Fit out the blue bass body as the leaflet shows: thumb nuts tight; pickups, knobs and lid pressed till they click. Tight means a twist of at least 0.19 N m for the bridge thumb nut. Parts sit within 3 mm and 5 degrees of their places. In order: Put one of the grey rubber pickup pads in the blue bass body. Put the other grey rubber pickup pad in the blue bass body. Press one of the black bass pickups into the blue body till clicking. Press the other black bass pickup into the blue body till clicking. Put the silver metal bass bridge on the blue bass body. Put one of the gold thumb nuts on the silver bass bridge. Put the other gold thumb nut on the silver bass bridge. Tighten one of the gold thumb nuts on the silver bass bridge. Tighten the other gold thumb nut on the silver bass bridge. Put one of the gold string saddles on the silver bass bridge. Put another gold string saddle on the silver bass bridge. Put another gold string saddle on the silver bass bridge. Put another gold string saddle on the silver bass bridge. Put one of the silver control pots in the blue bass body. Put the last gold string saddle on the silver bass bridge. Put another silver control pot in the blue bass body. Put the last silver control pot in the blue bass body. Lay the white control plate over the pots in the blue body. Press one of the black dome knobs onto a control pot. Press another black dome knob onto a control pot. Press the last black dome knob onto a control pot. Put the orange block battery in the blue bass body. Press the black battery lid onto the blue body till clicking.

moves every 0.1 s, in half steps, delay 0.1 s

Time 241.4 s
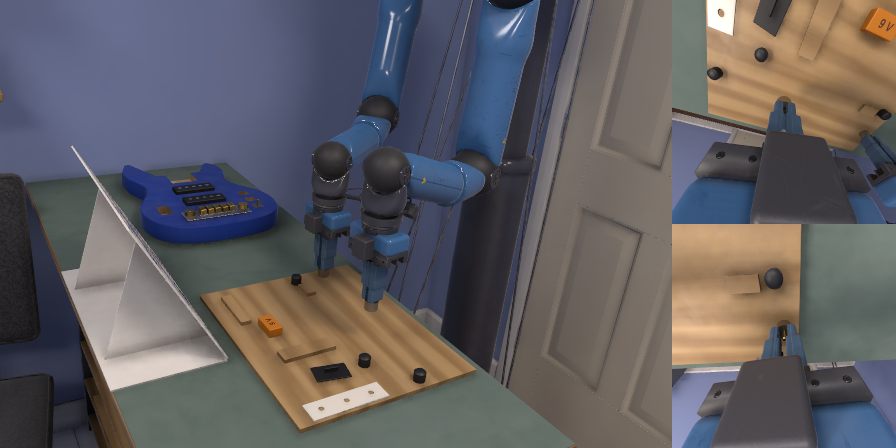C523 R502657551500600500438500578005e529593627 L523640491500600500435500576005e573599552

hold
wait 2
R498494501 L497502507
R498482504 L492502514
R491464512 L485504526
R484450524500498500500 L479504539
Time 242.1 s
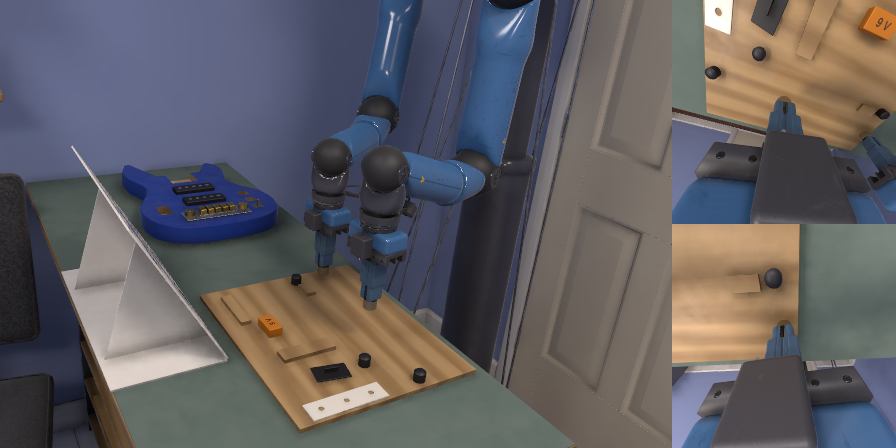C523 R502653552500600500438500578004e529594628 L522640493500600500435500576005e573599553

R476446538 L474502549
R469452549 L469502557
R464466553500498500500 L469504557
R463484554 L471504553
R468496548503498501500 L476504541
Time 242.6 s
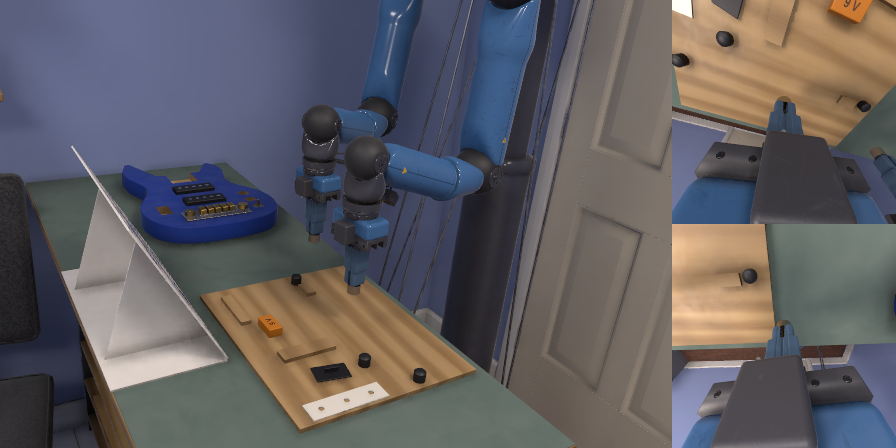C523 R494640564500600499436501577004e528596636 L514640508500600500435500576005e576599556

R475502539 L483504529
R482504528 L492504517
R490506518500498500500 L497502507
R495504508
hold
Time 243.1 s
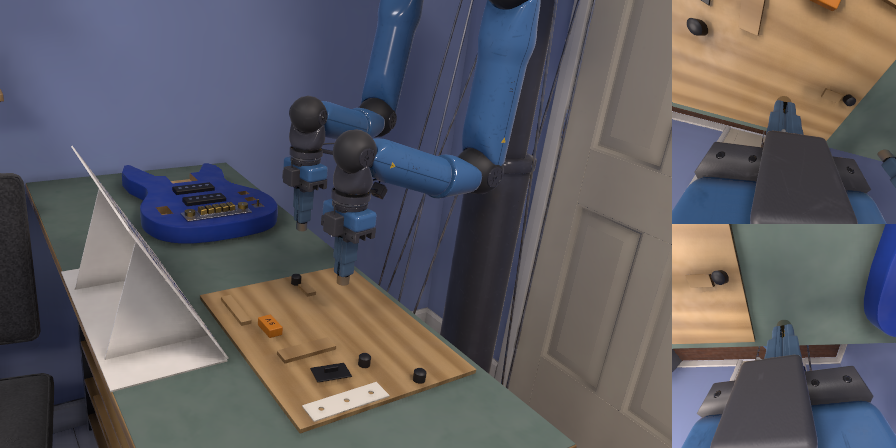C523 R489640572500600500435500576004e529597640 L511640513500600500435500576005e576599556

hold
hold
B501496495
B505484481
B508470464
B510462454
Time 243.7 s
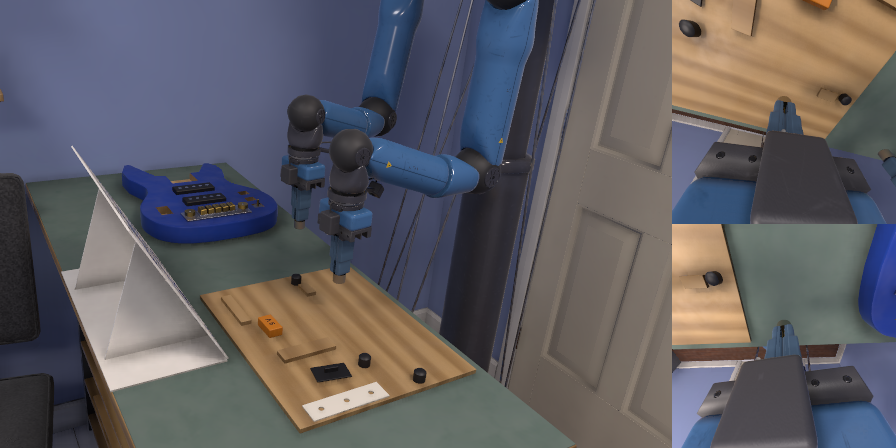C523 R485640578499600501438499579004e526597648 L505640518499600501438498579005e569599562

L491500515496502498500 B510462454
B508470465
L503504498500500500500 B504486483
hold
hold
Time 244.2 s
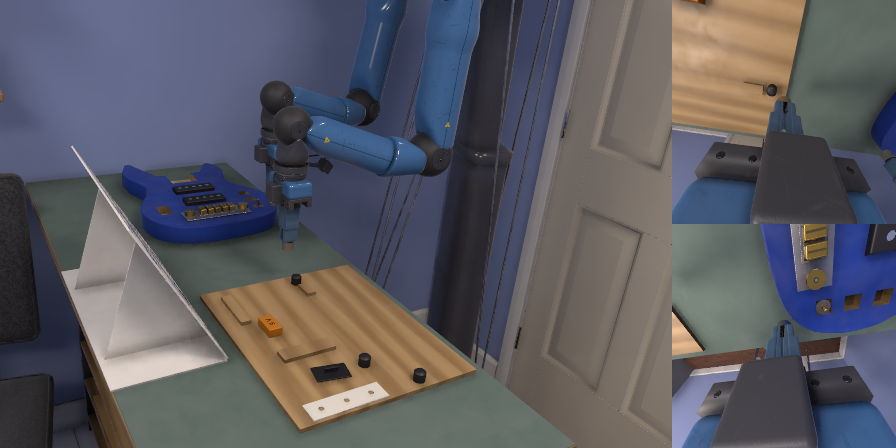C523 R470640607501600498448502586004e522597664 L483639545501600498449502586005e555599574

hold
hold
hold
hold
hold
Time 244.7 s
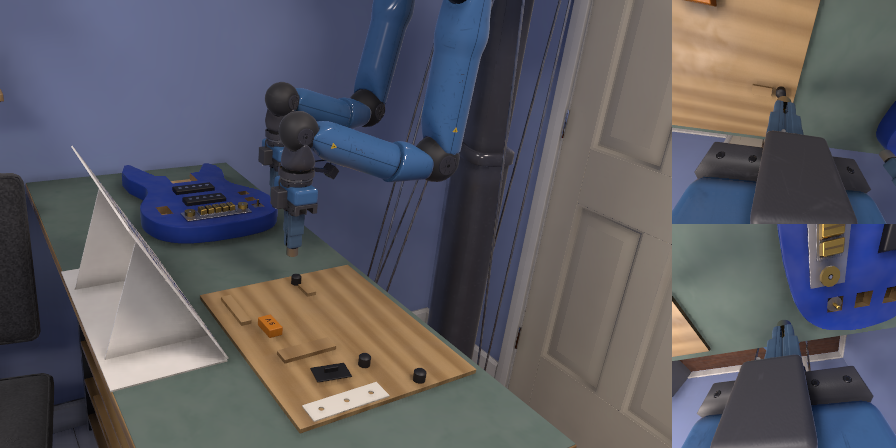C523 R472640603500600500448500586004e522597663 L485640542500600500449500586005e556599574

hold
hold
R499502503 L499504503 B500500500
R492504517 L493504519
R483504537 L485504537
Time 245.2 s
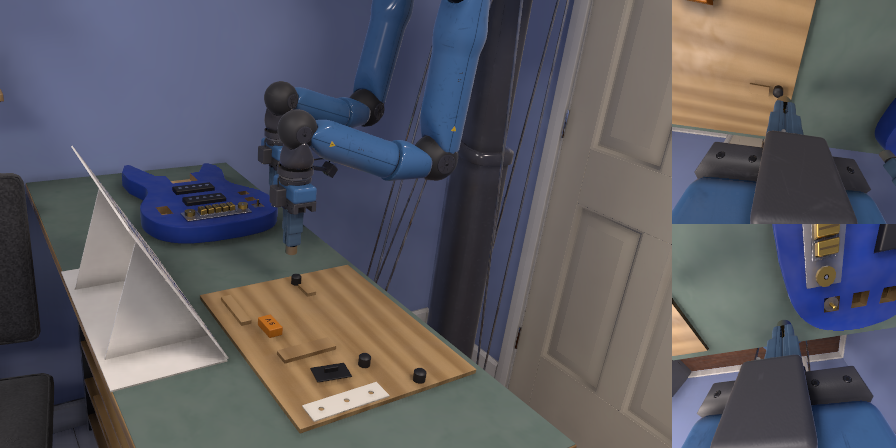C523 R472640603500600500448500586004e522597664 L485640542500600500449500586005e556599574

R478504551 L481502554
R473504566 L478502567
R467504577 L473504578
R460504591 L466504594
R452504605 L461502608
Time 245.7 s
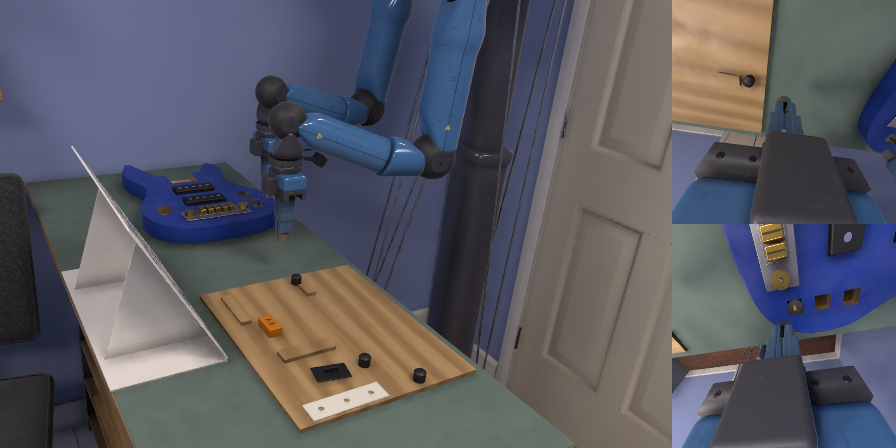C523 R465640619500600499448501586004e524598670 L479640558500600499449501586005e555599574

R448504614 L457504618
R447504617 L455504622
R447504617 L457504621
R450504613 L457502618
R454502604 L458502615
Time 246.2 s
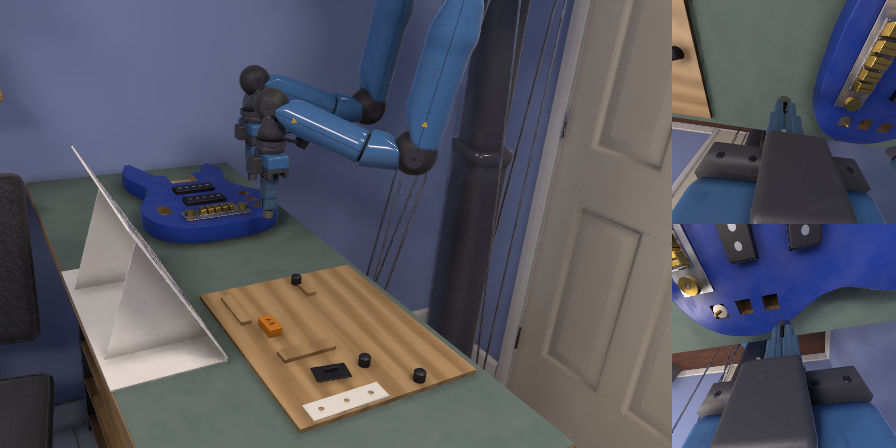C523 R451640649500600499448501586004e525599676 L468640590500600499449501586005e545599577

R459502593 L459502612
R466504578 L462502603503500501500
R472504562503500501500 L467502588
R480502543 L473504571
R486502527 L480502555
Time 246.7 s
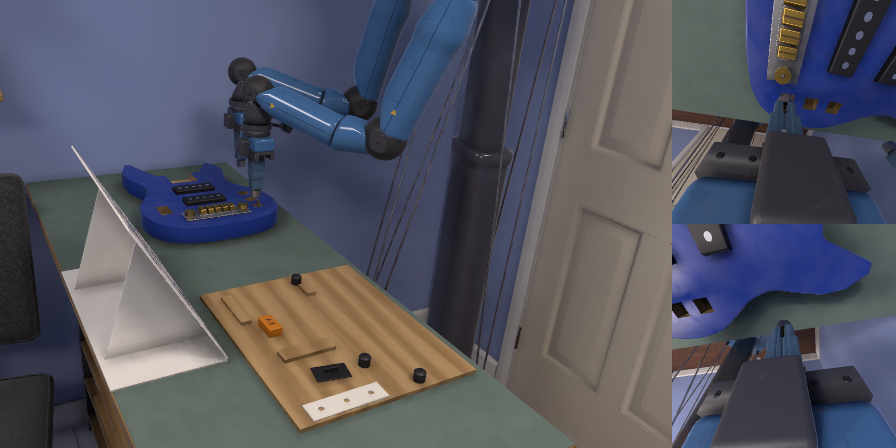C523 R441640673500600499448501586004e519598679 L457640619500600499449501586005e529594587

R494502513 L489502535
L494504520
L496506509
L499508503
hold
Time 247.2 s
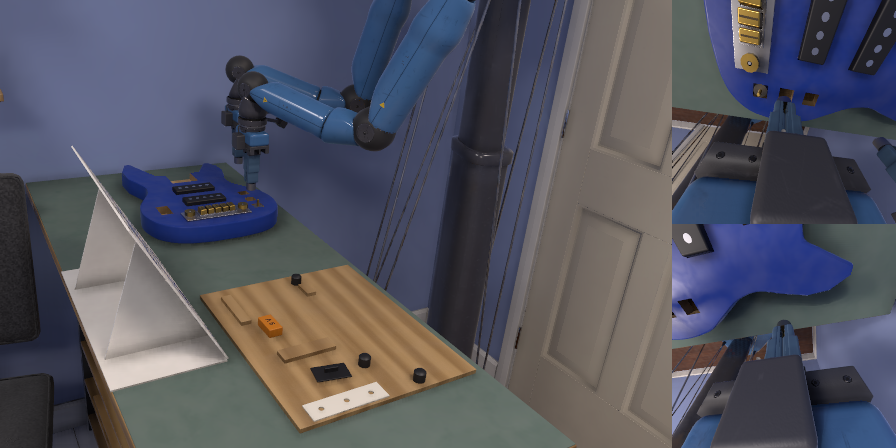C523 R439640677500600500448500586004e517597680 L454640628500600500449500586005e524592592

L500506500
hold
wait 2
L501504502
L499506503
L499514503
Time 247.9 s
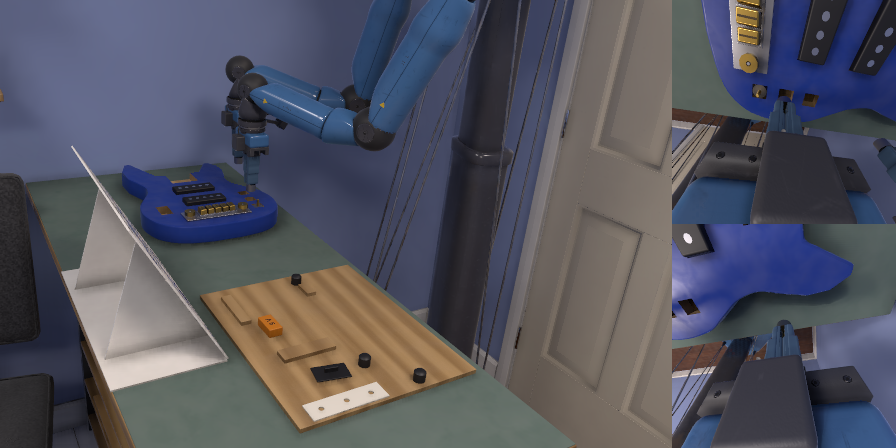C523 R439640677500600500448500586004e517597680 L454641628500600500449500586005e524592592

L499522503
L501528502
L501528502
L500522500
L500516500
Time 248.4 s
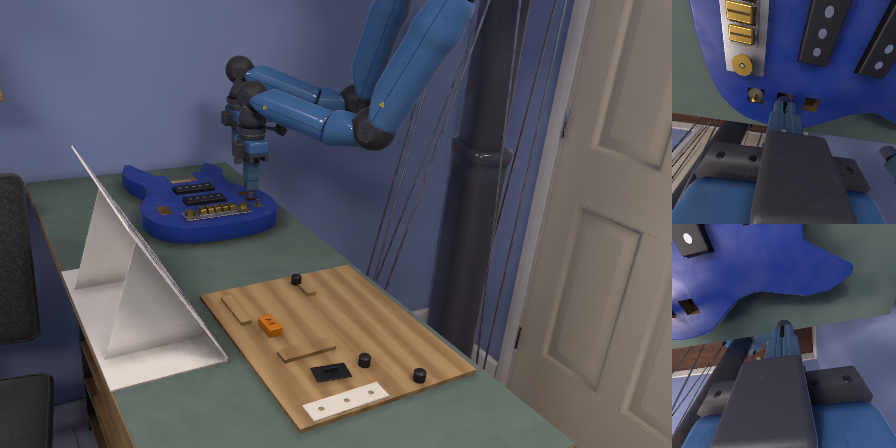C523 R439640677500600500448500586004e517597680 L454647629500600500449500586005e524592592

hold
hold
hold
L502514499
L502526499
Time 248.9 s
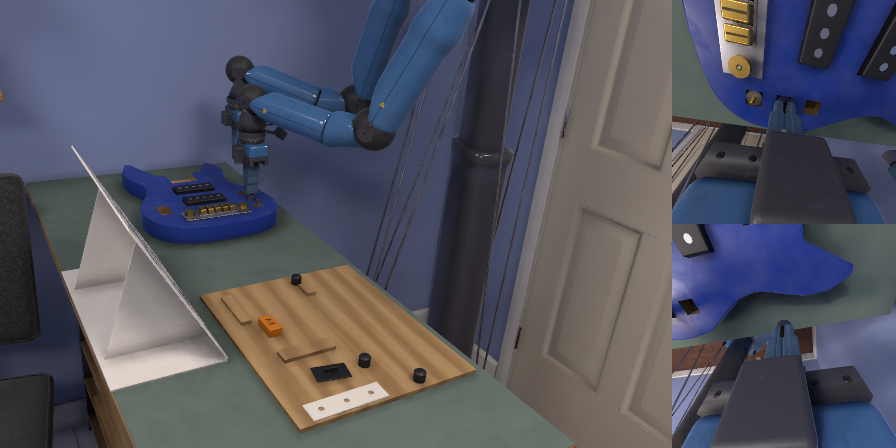C523 R439640677500600500448500586004e517597680 L454648629500600500449500586005e525592592

L500524500
L500516500
hold
L500506500
L500504500
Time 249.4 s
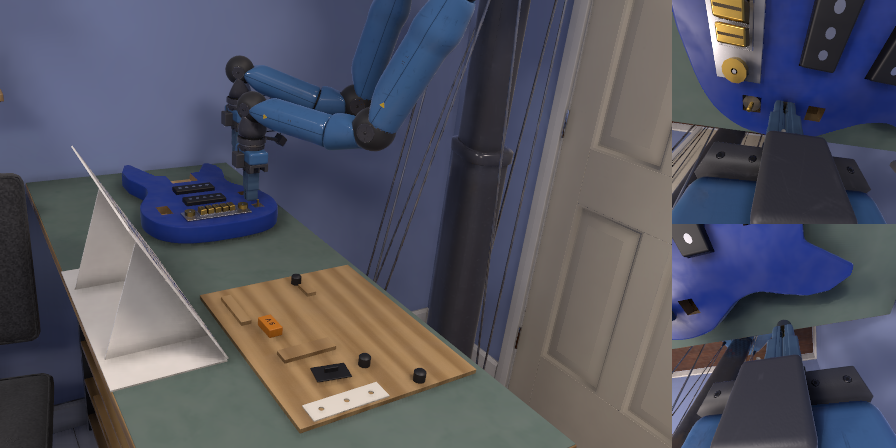C523 R439640677500600500448500586004e517597680 L454652629500600500449500586005e525592592

hold
L500504500500500500514
L500504500500500500511
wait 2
L500502500
L500494500
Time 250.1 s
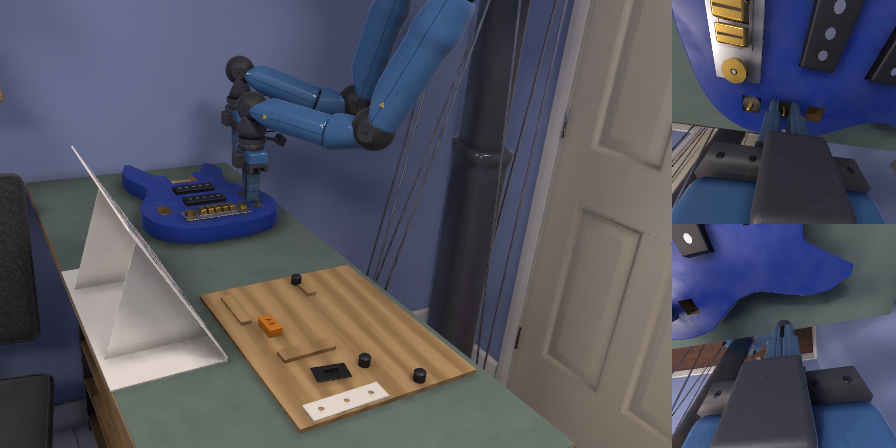C523 R439640677500600500448500586004e517597680 L454652629500600500449500586016e525592592

L501484497
R501502494 L505472490
R503502486 L510460482500500500531
R506502475 L514460470
R510502463 L519468458
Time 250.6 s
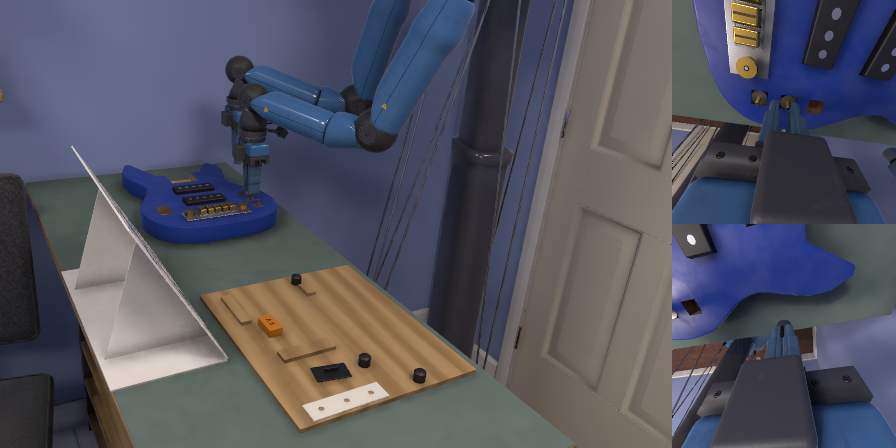C523 R439640675500600500448500586004e518598679 L455644626500600500449500586016e527593590

R513504445 L527484441
R516504431 L531496429
R519502420 L536502421
R522502414 L537504419
R521504416 L535504424
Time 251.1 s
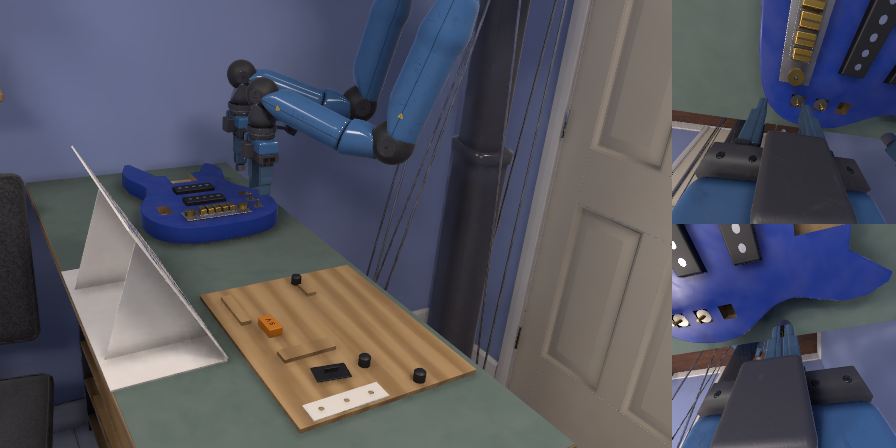C523 R443640660500600501448499586004e519598677 L462640610500600501449499586047e536597583

R518504426 L528504436
R514504442 L522504451
R510504456497500499500 L517504463497500499500
R507504470 L510504478
R503504482 L504504488
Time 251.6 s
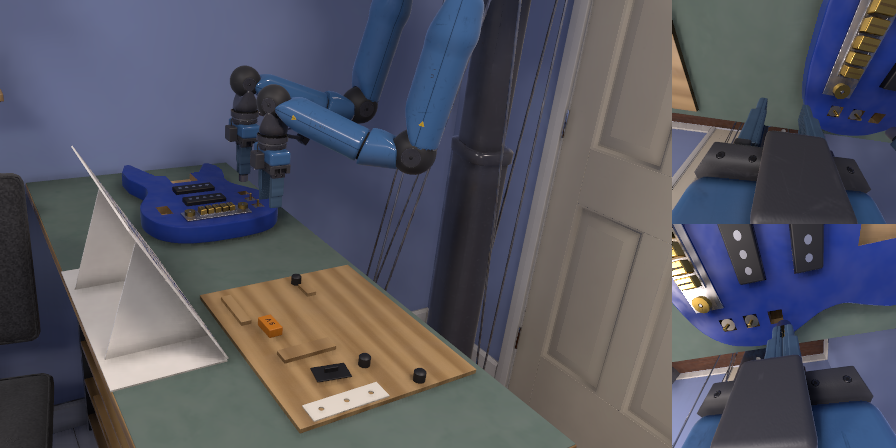C523 R448640640500600500448500586004e519597672 L470640593500600500449500586047e546599577

R500506493
R501508497 L502504499
hold
hold
R500504500
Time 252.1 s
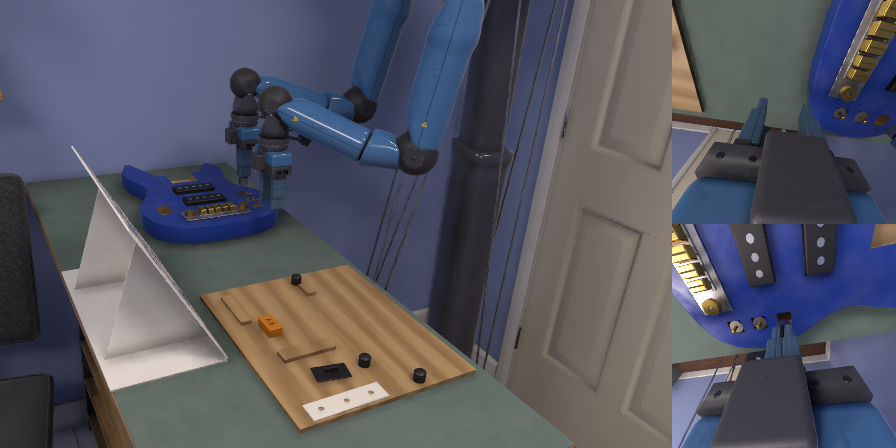C523 R448641638500600500448500586004e519597672 L470640592500600500449500586047e547599577

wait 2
R501514502
R501526502
R501530502
R500528500
R500524500
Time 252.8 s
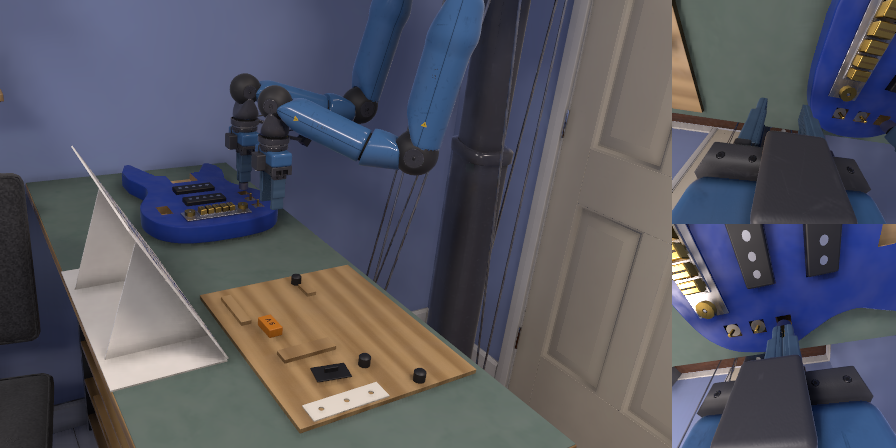C523 R448645639500600500448501586004e519598672 L470640592500600500449500586047e547599577

R502518499
R500510500
hold
hold
hold
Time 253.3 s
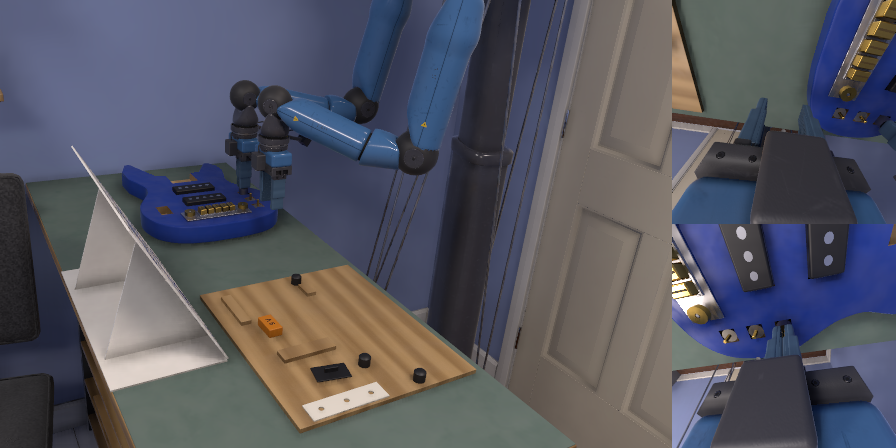C523 R448648638500600500448500586004e520598673 L470640592500600500449500586047e547599577

R500514500
R500526500
R500524500
R500516500
hold
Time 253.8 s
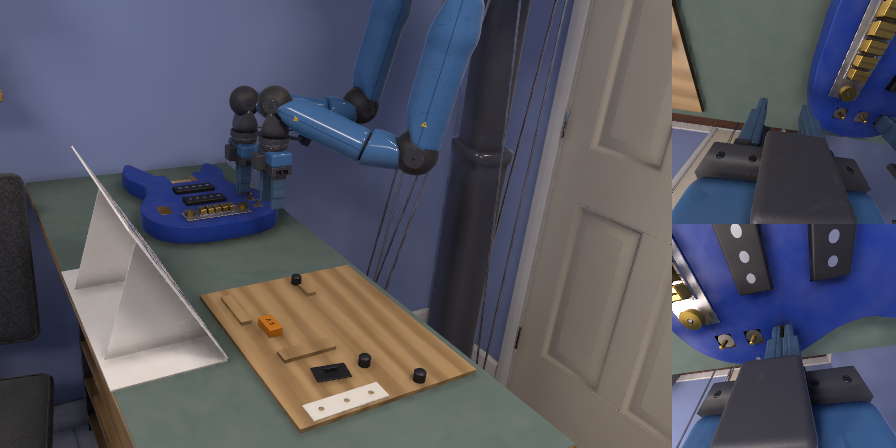C523 R448652638500600500448500586004e520598673 L470640592500600500449500586047e547599577

hold
R500504500500500500515
R500504500500500500511
hold
hold
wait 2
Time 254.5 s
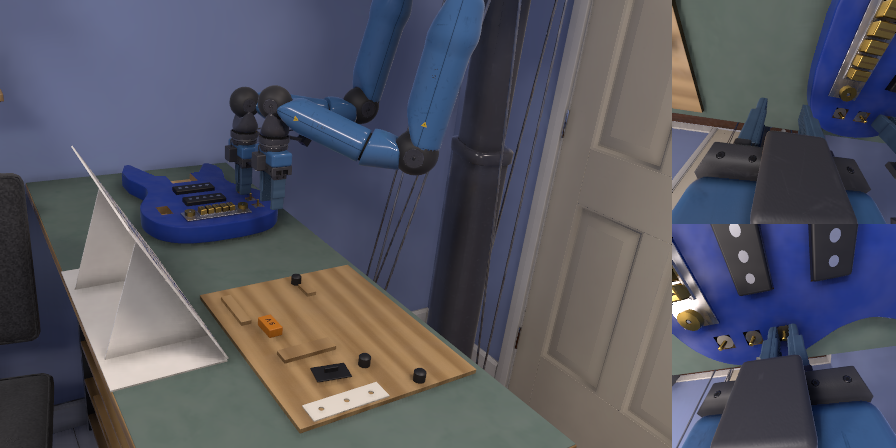C523 R448652638500600500448500586015e520598673 L470640592500600500449500586047e547599577

L501502497
R500494500 L504502491
R501482502 L507504481
R495466508 L512504462
R490456518500502500514 L516504443
R479460534 L524504422
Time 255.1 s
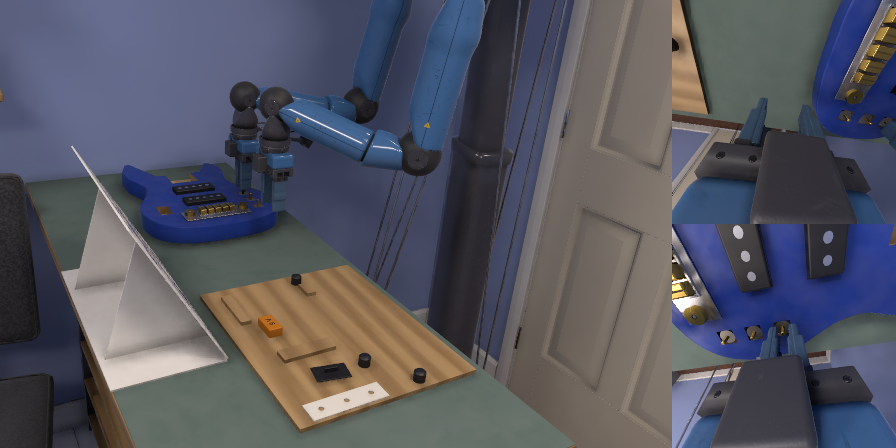C523 R447647639500600499448500586015e520598673 L471640587500600500449500586047e549599576

R467472549 L530504404
R455486568502502499500 L536504386
R447498582502504499500 L538504375
R443502587 L540504370
R445504583501502502500 L541504369
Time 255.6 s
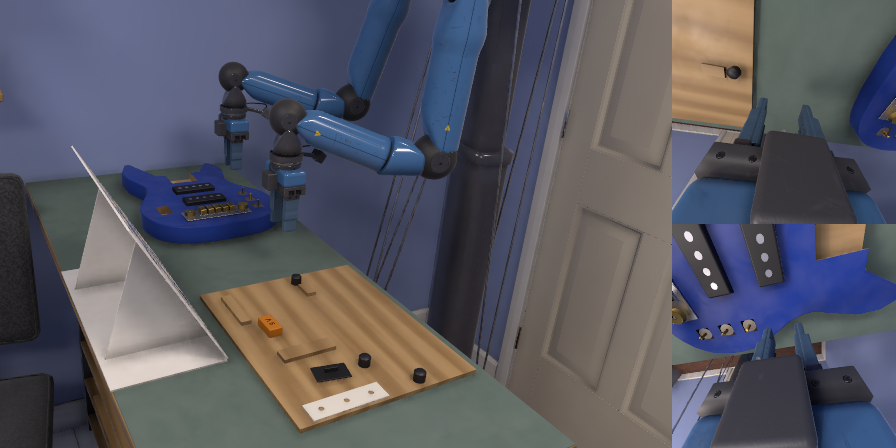C523 R437640655500600499450501587029e513596675 L480640559500600500449500586047e556600575

R456504569501504502500 L541504369
R465504554 L540504367
R479504534 L540504367
R489502516 L540504367
R495502508 L539502365
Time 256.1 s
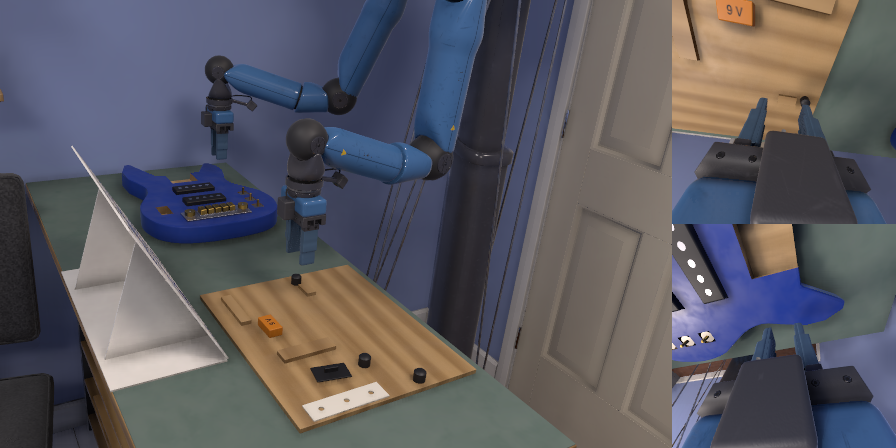C523 R426640672500600499452501588029e505594678 L492640519500600501449499586047e551599568

R498504501 L540502367
L540504367
L540504367
L540508367
L540514370
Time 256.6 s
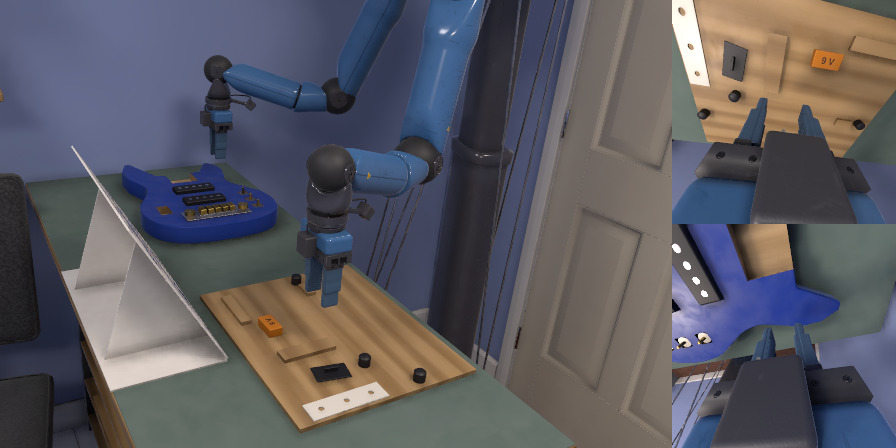C523 R425640673500600500452500588029e504594678 L502640486500600500449499586047e544596553

L536530379
L531546394
L525556414
L519556432
L514544454
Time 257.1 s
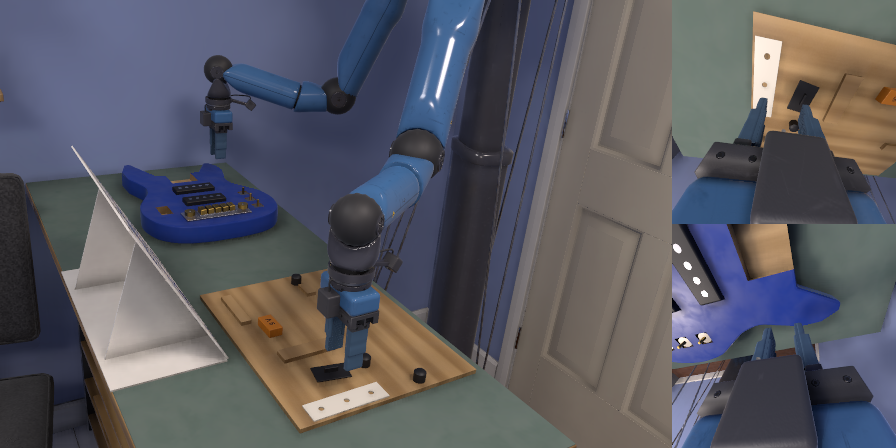C523 R426640673500600500452500588029e504594678 L512650456500600501449499586047e541586530

L507528472
L502514487
hold
L498504501
hold
